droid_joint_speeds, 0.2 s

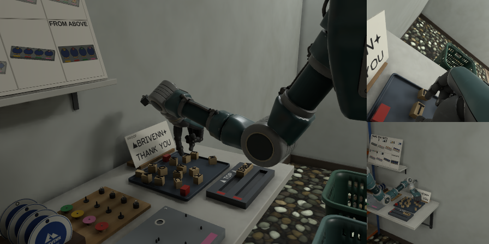R joints 27 8 9 76 -35 -101 81, 536 -387 50, 0 0 -100, -18 -98 0, 18, tips 15 24 124, 15 70 125, 7 43 74, -10 40 66, -21 39 59. Torso joints 780. Base. Camera 87 390 412, 49 -83 -29, -87 -50 -3

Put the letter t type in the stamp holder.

[-0.17, 0.06, -0.07, 0.24, 0.15, 0.17, -0.34, 0.81, 0.000, 0.000, 0.000, 0.000, 0.000, 0.000, 0.000, 0.000, 0.000, 0.000, 0.000, 0.000, 0.000, 0.000, 0.000, 0.000, 0.000, 0.000, 0.00]
